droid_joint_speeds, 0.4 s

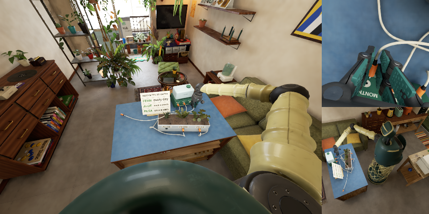R joints 87 59 65 87 -93 -58 27, 780 -479 72, 10 0 -100, -6 100 -1, 14. Torso joints 716. Base. Head -11 48. Camera 129 -17 853, 66 -13 -74, -20 -98 0

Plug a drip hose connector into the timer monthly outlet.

[-0.06, -0.01, 0.03, -0.07, 0.03, 0.01, -0.07, 1.00, -0.004, 0.000, 0.000, 0.000, 0.00, 0.00]
